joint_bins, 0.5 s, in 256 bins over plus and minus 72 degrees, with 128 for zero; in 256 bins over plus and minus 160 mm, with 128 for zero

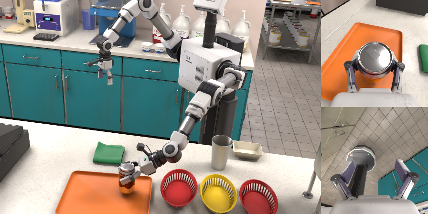R joints 146 5 102 -7 -44 2, 549 -280 1050, 0 0 -100, 0 -100 0, 96. L joints 104 23 49 86 -39 -116, 848 398 973, 81 -40 -44, -44 -90 1, 64. Torso joints 669. Camera 1460 1384 1904, -55 -69 -47, -80 60 6

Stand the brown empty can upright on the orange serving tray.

128 128 128 128 128 128 255 126 128 127 129 128 127 167 128
